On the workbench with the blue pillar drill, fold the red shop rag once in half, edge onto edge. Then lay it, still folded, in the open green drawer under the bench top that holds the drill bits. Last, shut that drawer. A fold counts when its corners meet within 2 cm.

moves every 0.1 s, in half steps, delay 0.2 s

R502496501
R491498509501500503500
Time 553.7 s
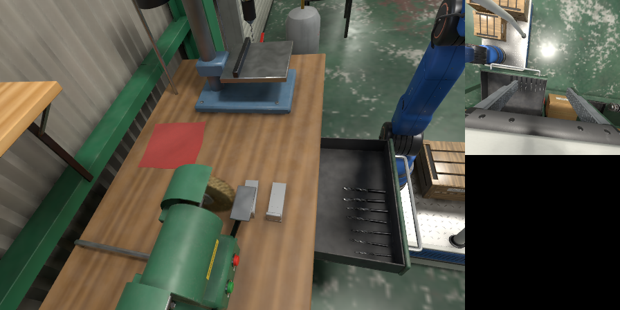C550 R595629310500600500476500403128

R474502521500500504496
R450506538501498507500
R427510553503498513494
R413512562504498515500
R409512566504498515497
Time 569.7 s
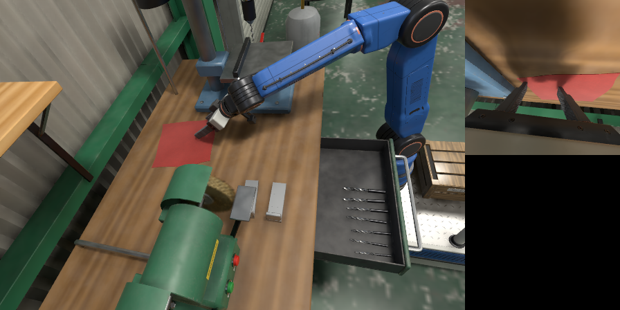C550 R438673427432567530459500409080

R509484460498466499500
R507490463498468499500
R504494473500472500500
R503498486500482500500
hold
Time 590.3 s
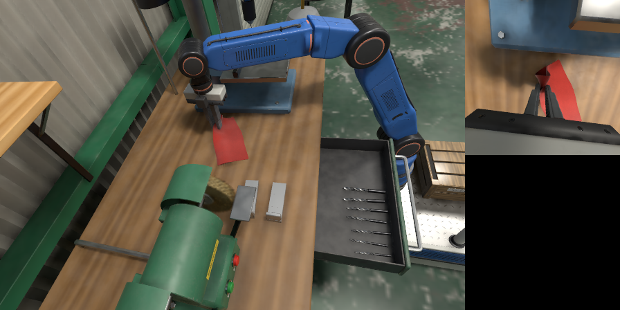C550 R453670422500600500595500469014

R502496501502500501493
R502496501500500500495
hold
hold
hold
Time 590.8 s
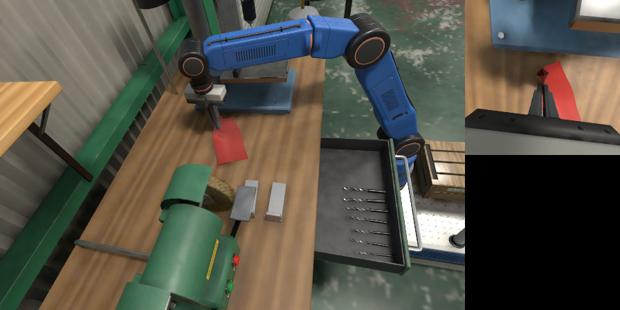C550 R453670422500600500595500469004

hold
R503494499
R504488496
R506482492
R506480492
R505484494
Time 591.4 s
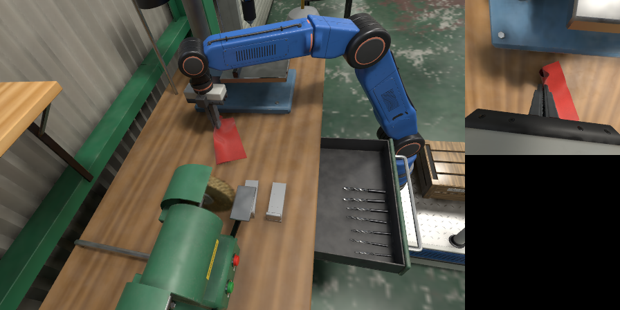C550 R453669422500600500595500469003

R504490496
hold
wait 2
R509480491
R516460481
R521440470
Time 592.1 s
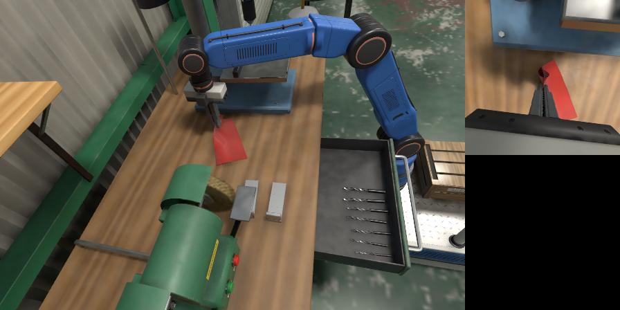C550 R454666421500600500595500469003

R527430464
R532424462500504500500
R537424462498508499500
R542424461498512499500
R547424459498516499500
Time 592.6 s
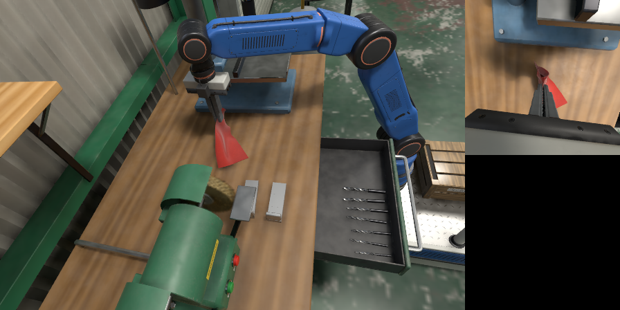C550 R459654414500600501595500469003

R555424456500522500500
R563426455500526500500
R571432451498530499500
R577446449498534499500
R582460447498536499500
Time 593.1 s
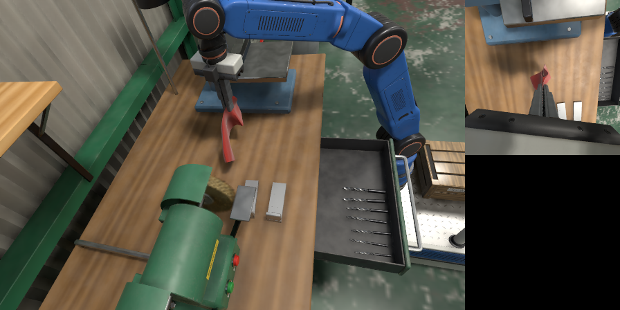C550 R473632402499600500588501452003

R584472448498538499500
R583484450498538499500
R581492449498536499500
R581496449498536499500
R583498450498538499500
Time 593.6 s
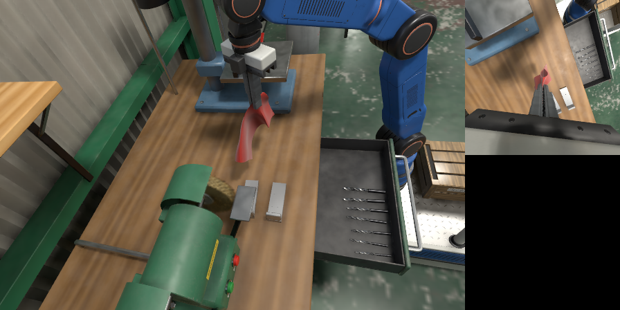C550 R495623388499600500567501426003

R586496449498538499500
R584496448498536499500
R583496450498536499500
R583496450498536499500
R584496448498536499500
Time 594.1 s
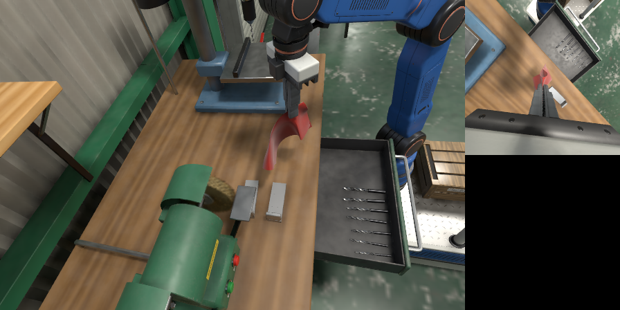C550 R515623376499600500540501409003

R584496448498538499500
R583496450498538499500
R583496450498536499500
R584500448499536497500
R584504448497536496500
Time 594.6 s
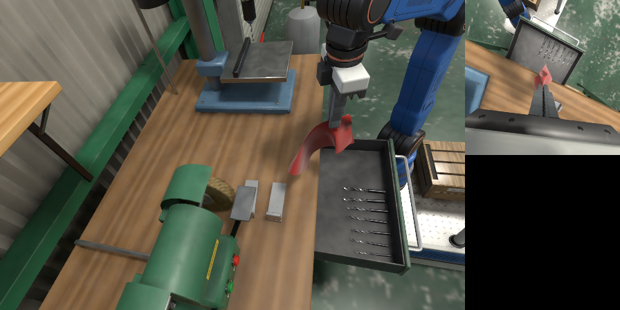C550 R540623362499600501503501400003

R582518447496536498500
R578534447498536499500
R563560455498530499500
R546580465498522499500
R528594476498512499500
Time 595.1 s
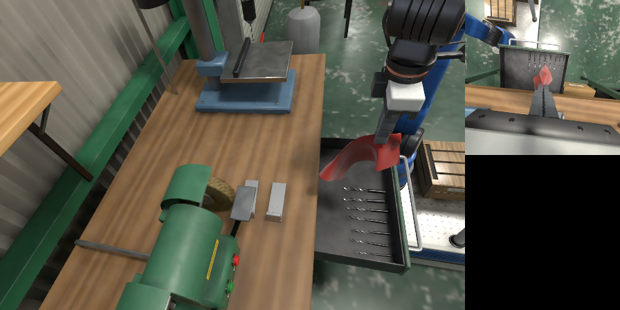C550 R562628348499600501470500405003

R512600484498506499500
R502602492
R496602494
R483598498
R471592504
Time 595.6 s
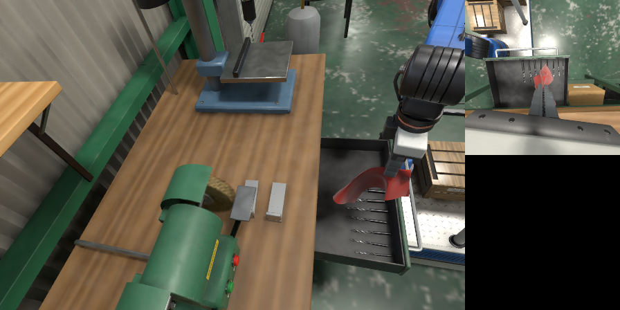C550 R568654343500600500459500409003

R460576509
R457558510
R467536508
R481518506
R494504504
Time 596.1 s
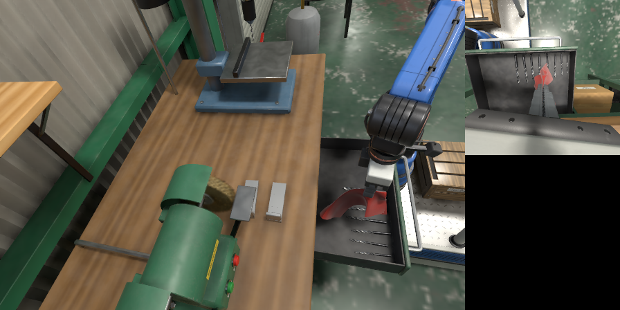C550 R561676344500600500459500409003

hold
hold
hold
hold
hold
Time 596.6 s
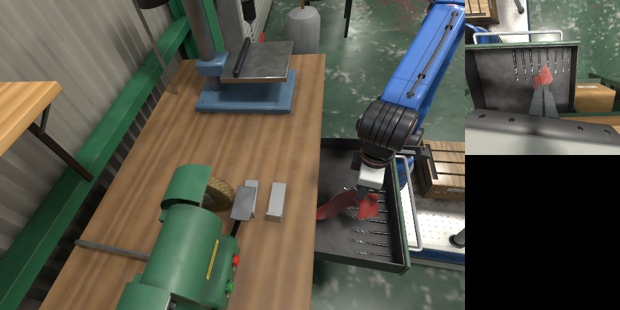C550 R557680345500600500459500409003

hold
hold
hold
hold
hold
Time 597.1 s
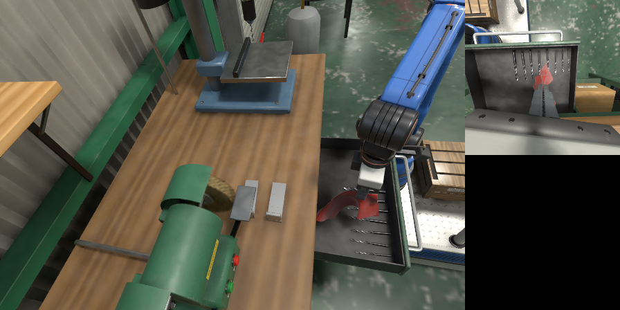C550 R557680345500600500459500409003

hold
hold
hold
hold
hold
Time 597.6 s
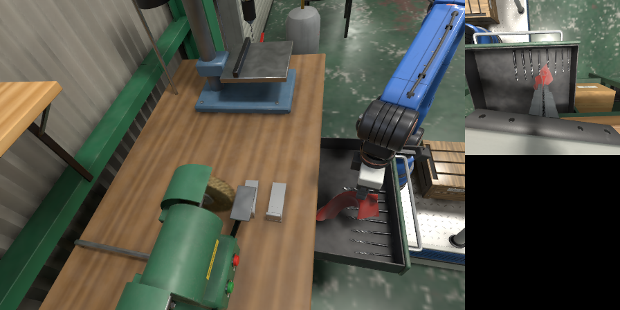C550 R557680345500600500459500409003

R500498509496500494500
R498498521494500486500
R497498532490500479500
R498500539489500477500
R502504546491500478500
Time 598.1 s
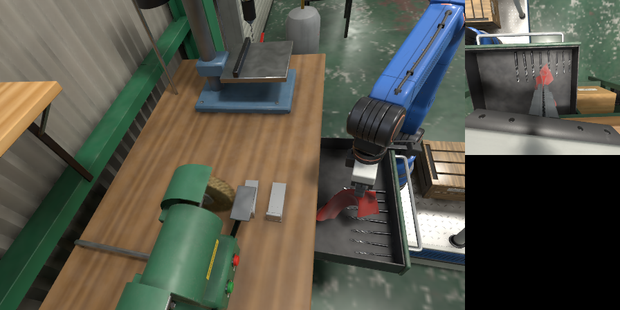C550 R557680348507600497459500409003

R504508551494500481500
R509516558496498489500
R516526566
R520534568502498501500
R521538566503496504500
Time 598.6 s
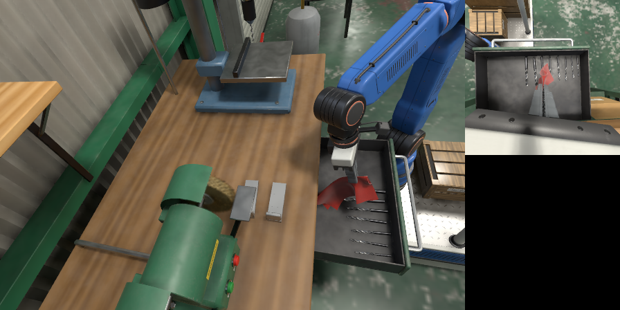C550 R557684361523597489460500408003

R522544563504492506500
R526548560504490509500
R529548555505488512500
R530544553505484512500
R530540551505484512500
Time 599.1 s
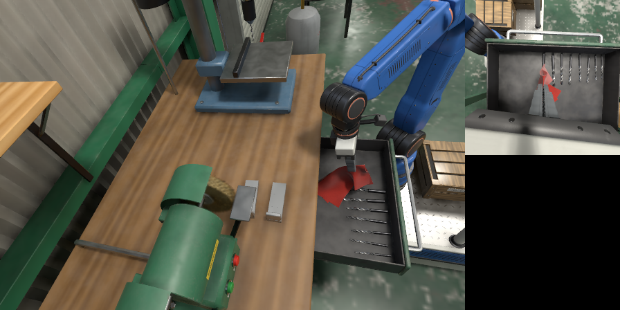C550 R563697379519598492466500406003

R532538547504482513500
R534534544503480513500
R536530540504480511500
R534524535504482511500
R534520530502482510500
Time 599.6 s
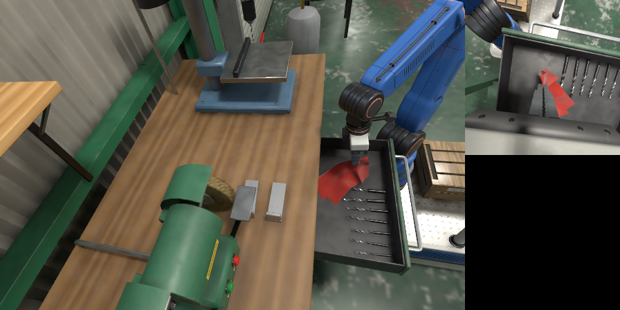C550 R571708392509600498482499402003

R531516527500482509500
R529512523501484507500
R521508515502488505500
R514504507501492503500
hold
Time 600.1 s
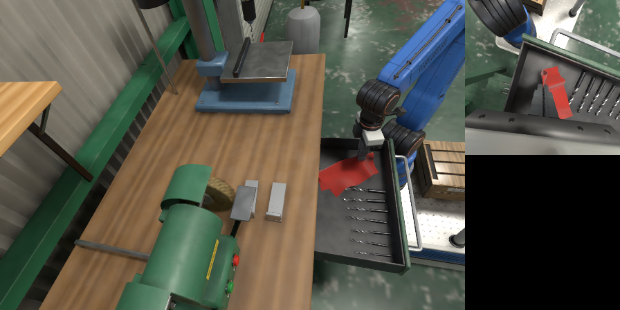C550 R579714400500600500498500400003

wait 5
R501498498
hold
hold
R493486487500504496500
R484474474500508491500
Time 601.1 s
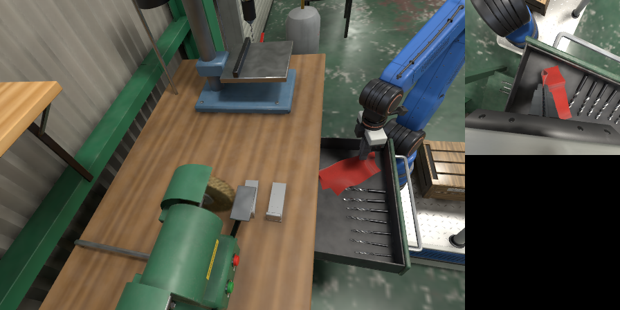C550 R580714401500600500500500400003

R478464464500512487500
R471458459499514484500
R471454454498514481500
R472454453498514481500
R472452453496514480500
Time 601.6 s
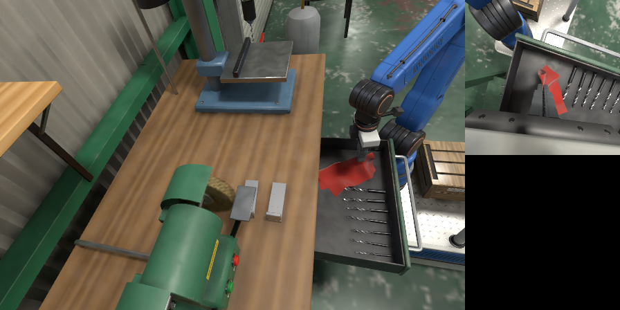C550 R576707394509600499492500400003

R472448448495514479500
R474446445495514479500
R473446442494514477500
R474446440494514477500
R475446438494514477500
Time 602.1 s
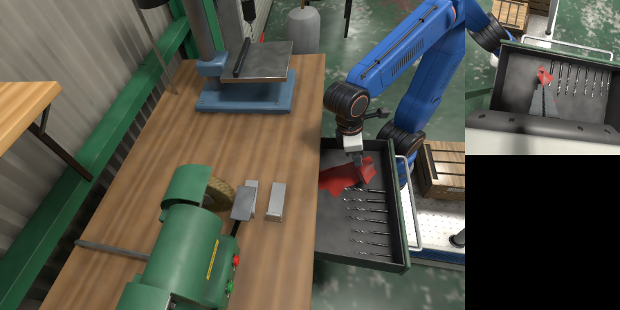C550 R568694380527596494479500402003

R474450436493512479500
R473454433491512478500
R476460437492510480500
R479466443493508483500
R487476460495506488500
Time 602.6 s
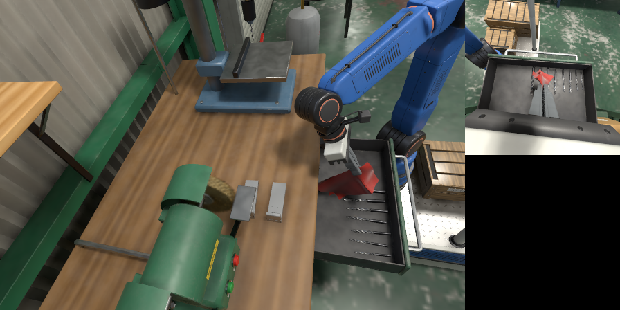C550 R561680363545588485467500406003

R494484477496504494500
hold
hold
hold
hold
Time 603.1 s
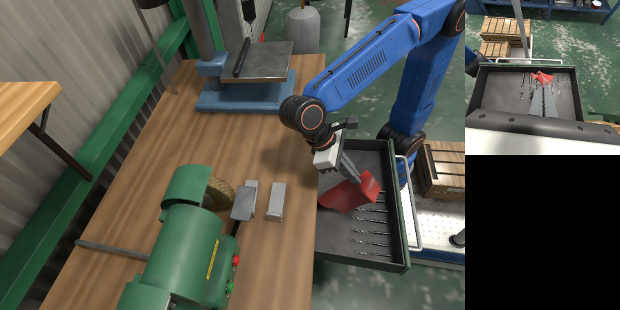C550 R557675354552583480463500407003

hold
hold
hold
hold
hold
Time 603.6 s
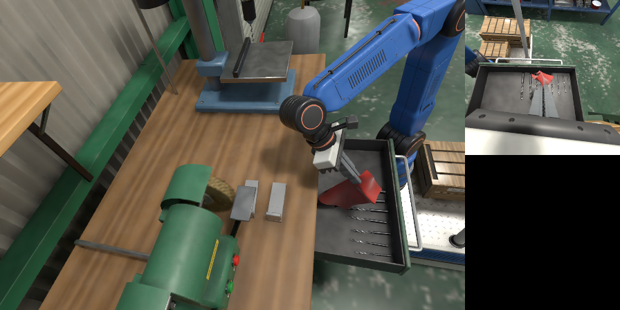C550 R557675354552583480463500407003

hold
hold
hold
hold
hold
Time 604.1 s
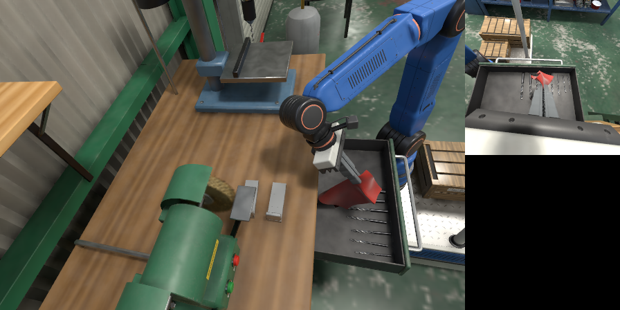C550 R557675354552583480463500407003

hold
hold
hold
hold
hold
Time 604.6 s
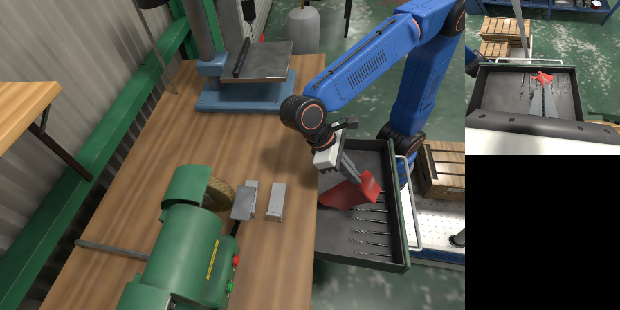C550 R557675354552583480463500407003

hold
hold
hold
hold
hold
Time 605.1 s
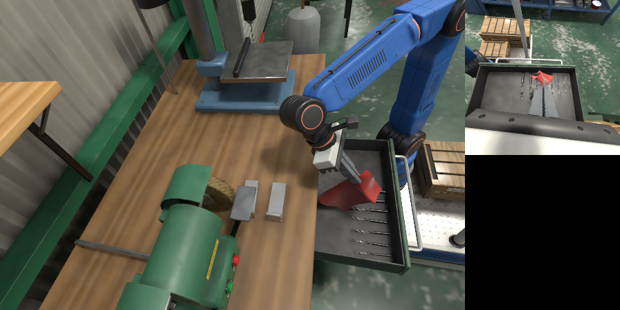C550 R557675354552583480463500407003

hold
hold
R503498499502502505500
R502500496504502511500
R502500492507502517500
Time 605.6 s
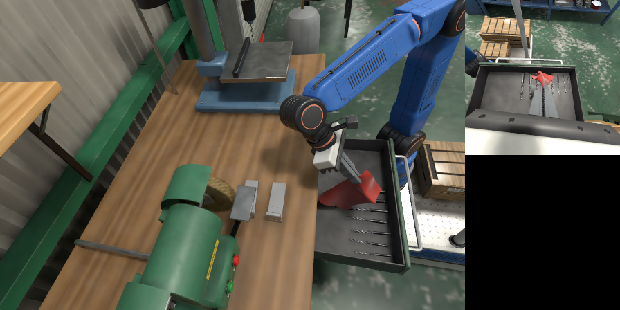C550 R557675354552583480463500407003

R500504487512502526500
R501504485513502531500
R501504485514502534500
R500504482513504536500
R500502482513504536500
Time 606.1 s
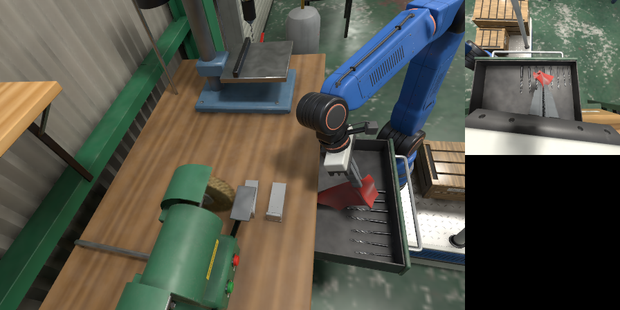C550 R557677351535592486462501408003

R501500485513502533500
R500500487511502528500
R500498491507502517500
R502498496504502509500
R501498498502500505500
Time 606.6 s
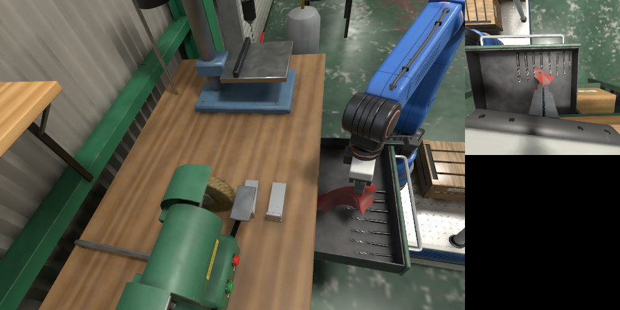C550 R557678347506600497460500409003

R501498498502500505500
hold
hold
hold
hold
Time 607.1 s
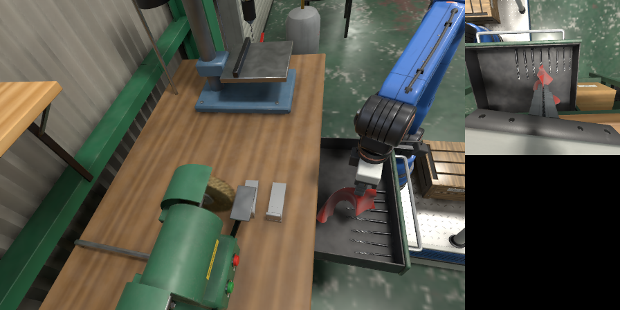C550 R556679347500600500459500409003

hold
hold
hold
hold
hold
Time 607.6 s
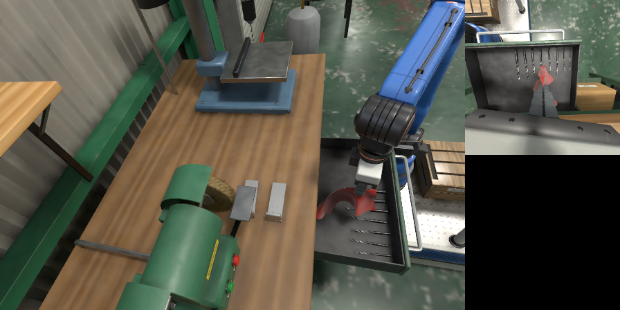C550 R556679347500600500459500409003

hold
hold
hold
hold
hold
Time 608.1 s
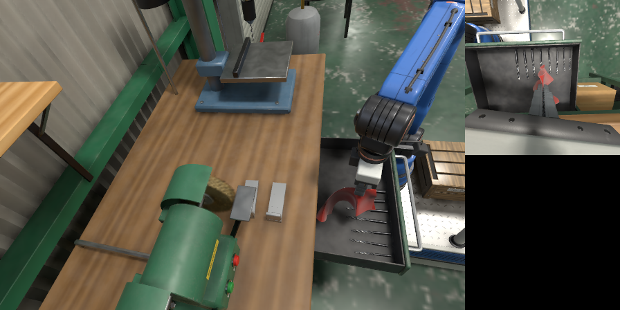C550 R556679347500600500459500409003

hold
hold
R508510524500498500500
R514522547500494500500
R518528563500492500500
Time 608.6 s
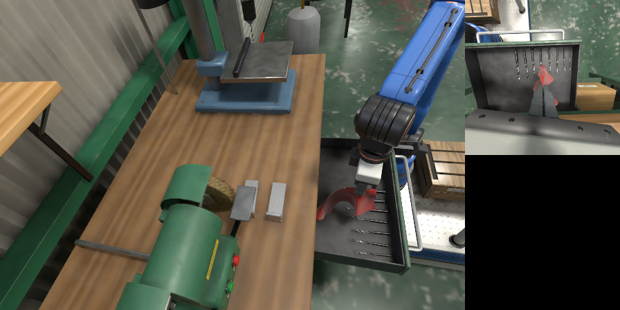C550 R556679347500600500459500409003

R518532567500490500500
R521536566500486500500
R524536563500482500500
R527534563502478501500
R530534560502474501500
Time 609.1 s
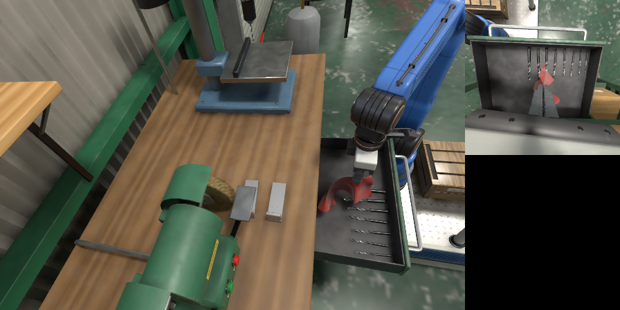C550 R561688363500600499467499405003

R532534556502474501500
R532534552502476501500
R533534550500478500500
R532534547500480500500
R530532546503484499500
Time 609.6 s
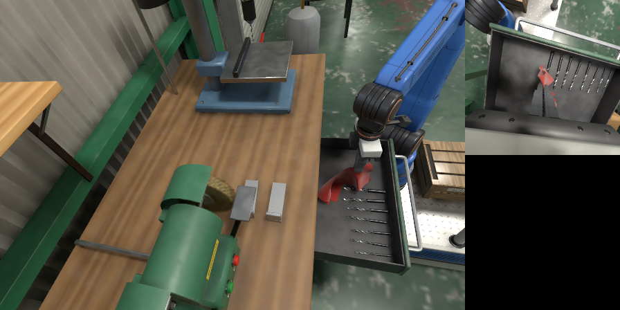C550 R568698379500600500489500401003

R530532544503486499500
R524530541500490500500
R519526538500494500500
R517524538502496501500
R514522534502496501500
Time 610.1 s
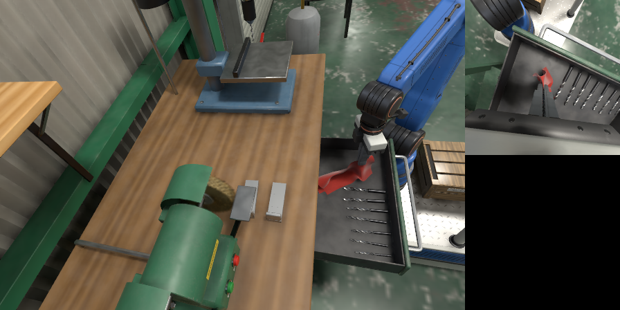C550 R575707390501600500503500400003

R512516526
R509510518500498500500
R504504509
hold
hold
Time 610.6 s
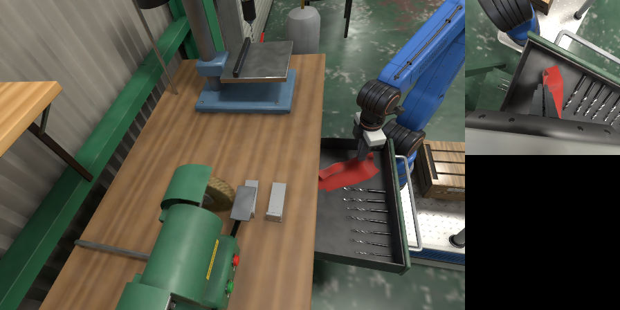C550 R579714400500600499507499400003

hold
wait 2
R500496496
hold
R501498498
hold
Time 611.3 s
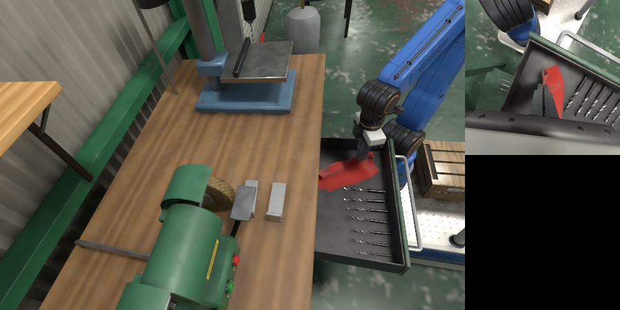C550 R579714400500600499507499400003

hold
R495486488498504499500
R489472477495510497500
R483460467488514496500
R478452458486518497500
R474448454484520496500
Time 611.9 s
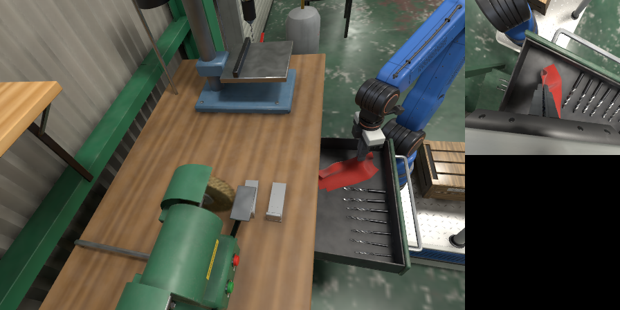C550 R578711398501600498503498400003

R476446450484520496500
R476446445482518496500
R476446441481516497500
R476446437479516498500
R478446433478516500500
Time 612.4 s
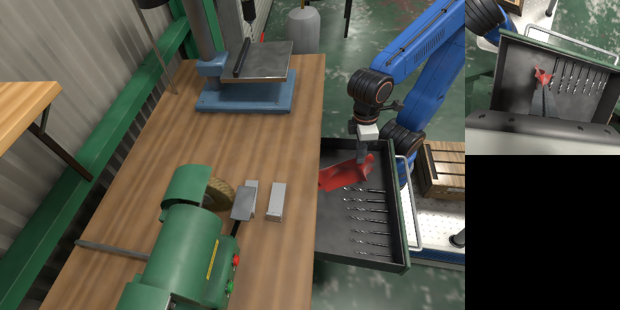C550 R571698385503599483485484402003

R477450430478514500500
R476454428479512501500
R475460425479510501500
R476464423480508504500
R478472428482508504500
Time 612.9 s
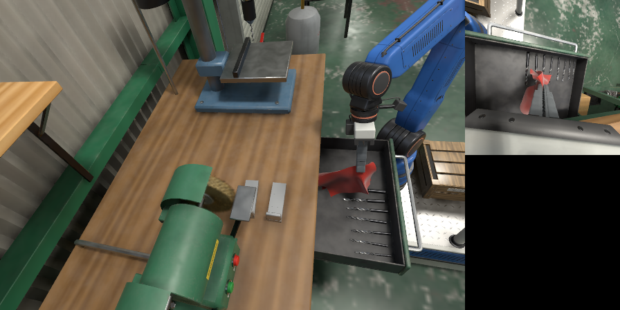C550 R565686369501594467473468409003

R480476437485506504500
R487484455490504502500
R493490474495502502500
hold
R499496497497500501500
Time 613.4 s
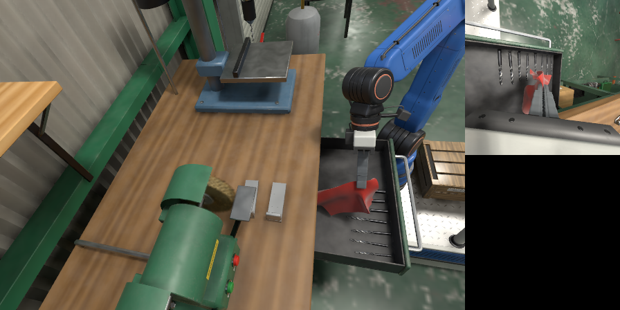C550 R559678350497588453468455417003

hold
hold
hold
hold
hold
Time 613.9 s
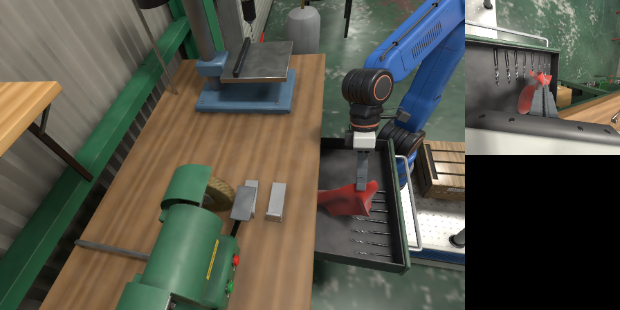C550 R558678349496588452468453418003

hold
hold
hold
hold
hold
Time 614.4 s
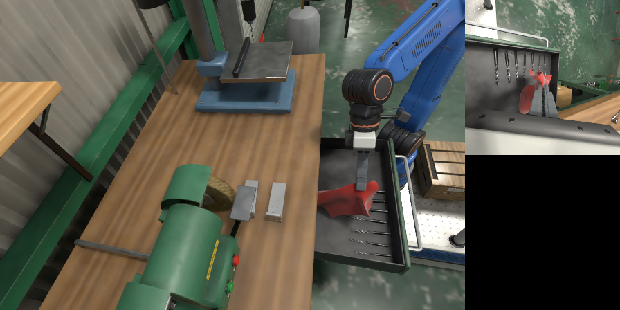C550 R558678349496588452468453418003

hold
hold
hold
hold
hold
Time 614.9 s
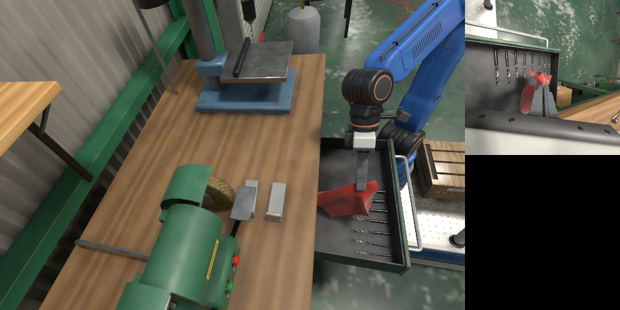C550 R558678349496588452468453418003

hold
hold
hold
hold
R510506521502506501500
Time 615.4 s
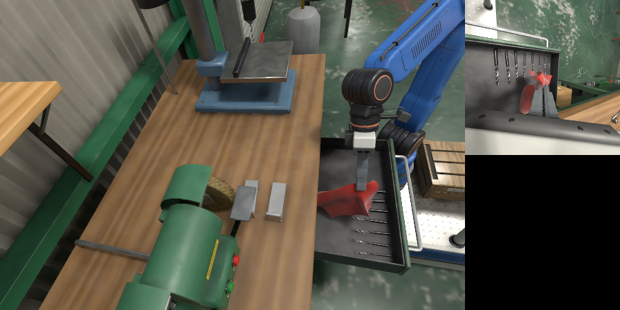C550 R558678349496588452468453418003

R517518546502510501500
R522524563501510503500
R524526568504510502500
R527530567505512503500
R525534566507512504500
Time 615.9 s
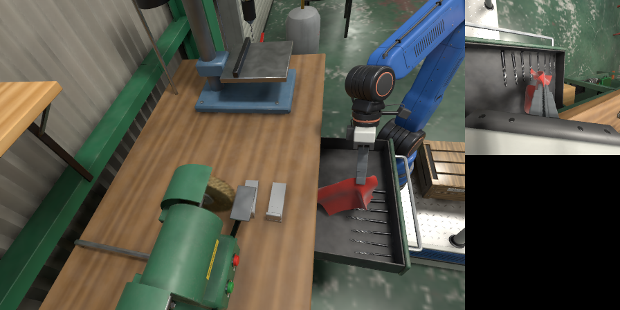C550 R561682357493588452464453419003

R526538564509512504500
R528540561511512505500
R527544554511508505500
R523546547512506504500
R522548542513504502500
